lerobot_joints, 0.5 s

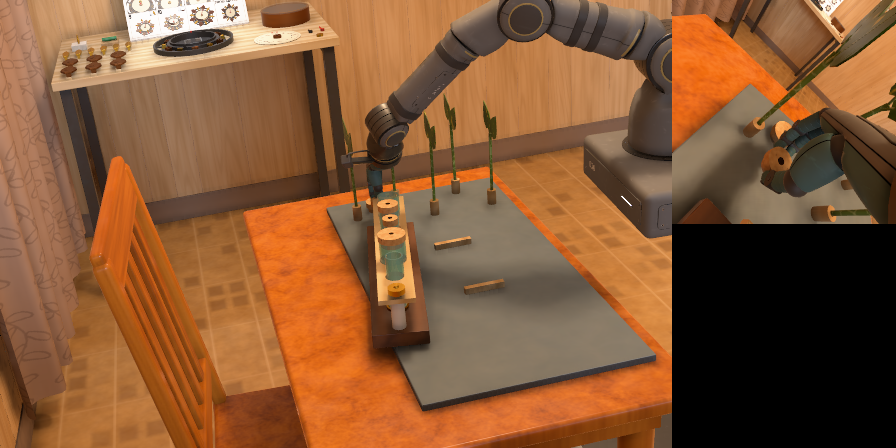R joints 7 59 -10 76 141 -43 -71, 548 -214 64, 4 4 -100, -2 -100 -4, 25, tips 13 21 104, 18 58 105, 4 58 105. Torso joints 574. Base. Camera 752 1483 845, -6 -90 -43, -99 12 -11
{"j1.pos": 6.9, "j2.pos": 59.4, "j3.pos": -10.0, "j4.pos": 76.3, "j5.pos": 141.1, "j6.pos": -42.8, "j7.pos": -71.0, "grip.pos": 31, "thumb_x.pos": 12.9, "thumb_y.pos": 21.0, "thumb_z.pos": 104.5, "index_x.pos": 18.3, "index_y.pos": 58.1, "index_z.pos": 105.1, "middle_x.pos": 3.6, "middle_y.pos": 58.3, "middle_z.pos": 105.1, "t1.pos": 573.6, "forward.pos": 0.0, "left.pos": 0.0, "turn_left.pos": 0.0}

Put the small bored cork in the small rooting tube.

{"j1.pos": 6.9, "j2.pos": 51.0, "j3.pos": -8.2, "j4.pos": 79.9, "j5.pos": 141.2, "j6.pos": -47.4, "j7.pos": -73.8, "grip.pos": 13, "thumb_x.pos": 13.4, "thumb_y.pos": 30.9, "thumb_z.pos": 102.2, "index_x.pos": 17.7, "index_y.pos": 51.9, "index_z.pos": 103.7, "middle_x.pos": 3.8, "middle_y.pos": 55.6, "middle_z.pos": 104.4, "t1.pos": 573.7, "forward.pos": 0.2, "left.pos": 0.1, "turn_left.pos": 0.0}
